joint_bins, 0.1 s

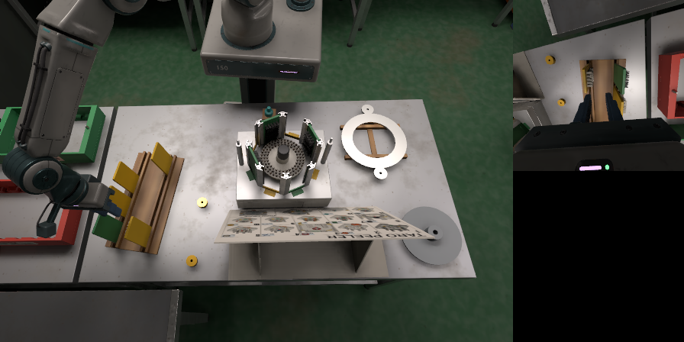R joints 32 57 9 66 1 60 -28, 641 -267 159, 1 15 -99, 1 -99 -15, 26. Torso joints 596. Base. Camera 826 125 848, -42 -7 -90, -11 99 -3

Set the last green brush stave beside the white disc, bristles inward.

130 136 127 113 128 137 127 60 128 128 128 128
